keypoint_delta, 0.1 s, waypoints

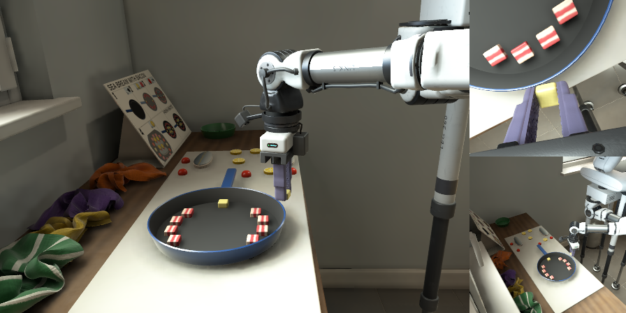R 74 292 660, 0 100 0, 40 0 92, 21. Base. Camera 391, -2 31 95, 100 6 0

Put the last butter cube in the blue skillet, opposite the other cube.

R445491471488500513511500484 B500500500
